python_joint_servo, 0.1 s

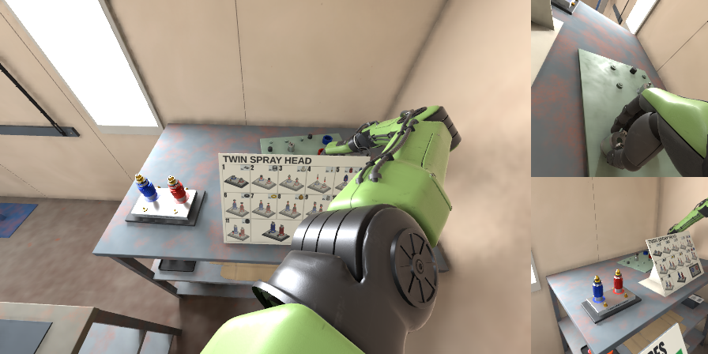R joints -54 83 49 45 77, 247 -685 877, 0 0 -100, 99 13 0, 24, tips 15 25 125, 24 63 126, 6 64 125, -10 41 61. Torso joints 752. Base. Head -52 50. Camera 97 -61 1503, 39 -51 -77, -79 -61 0
arm.servo_j([-0.938, 1.440, 0.856, 0.790, 1.338])
arm.gripper.move(0.024)
arm.move_thumb(0.015, 0.025, 0.125)
arm.move_index(0.024, 0.063, 0.126)
arm.move_middle(0.006, 0.064, 0.125)
arm.move_ring(-0.010, 0.041, 0.061)
torso.move(0.752)
base.move(0.000, 0.000, 0.000)
head.move(-0.909, 0.873)

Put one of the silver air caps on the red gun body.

arm.servo_j([-0.938, 1.440, 0.857, 0.789, 1.337])
arm.gripper.move(0.009)
arm.move_thumb(0.015, 0.034, 0.123)
arm.move_index(0.023, 0.058, 0.125)
arm.move_middle(0.007, 0.061, 0.124)
arm.move_ring(-0.010, 0.041, 0.059)
torso.move(0.759)
